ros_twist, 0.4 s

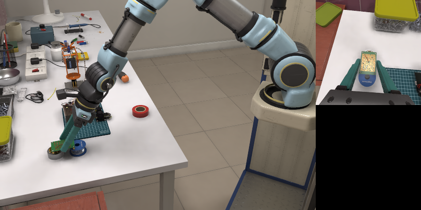R 508 -702 45, 38 -38 -84, -71 -70 0, 49. Camera 1126 -53 685, -76 -40 -51, -47 89 0

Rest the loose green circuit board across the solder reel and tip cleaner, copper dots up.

twist: {linear: {x: 0.002, y: 0.000, z: 0.000}, angular: {x: 0.00, y: 0.00, z: 0.00}}
gripper: {position: 0.068}
